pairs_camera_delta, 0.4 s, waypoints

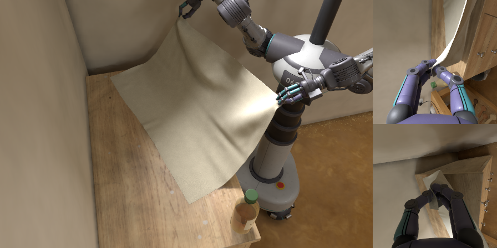R -19 -423 1242, -66 50 56, 75 36 56, 0, tips 0 -3 96, 8 1 96, -8 1 98. L 259 -64 871, -87 41 29, 47 49 73, 0, tips 0 2 96, 8 -2 97, -8 0 98. Camera 1790, 0 -62 -78

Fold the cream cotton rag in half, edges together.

R: position x=-9 y=-20 z=-15 rotation rx=-0.5 ry=+2.2 rz=+4.7 thumb thumb_x=+0 thumb_y=+27 thumb_z=-24 index index_x=+0 index_y=-21 index_z=-14 middle middle_x=+0 middle_y=-24 middle_z=-17 | L: position x=+8 y=-36 z=-17 rotation rx=+0.0 ry=-2.2 rz=-1.4 grip=+1 thumb thumb_x=+0 thumb_y=-28 thumb_z=-26 index index_x=+0 index_y=+24 index_z=-17 middle middle_x=+0 middle_y=+25 middle_z=-19
